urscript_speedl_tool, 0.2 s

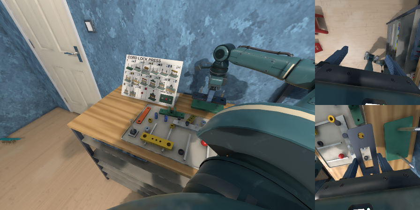R 260 326 480, -1 100 0, 38 1 92, 56. L -448 279 -38, -14 99 11, 62 0 79, 110. Base. Head -42 38. Camera 1315, 0 62 79, 100 0 0

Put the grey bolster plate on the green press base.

speedl(in_tool([-0.048, 0.092, -0.039, 0.00, 0.00, 0.00]), a=5) # right
rq_move(149) # right
speedl(in_tool([0.000, 0.000, 0.000, 0.00, 0.00, 0.00]), a=5) # left
rq_move(1) # left
set_base([0.000, 0.000, 0.00])
set_head([0.00, 0.00])
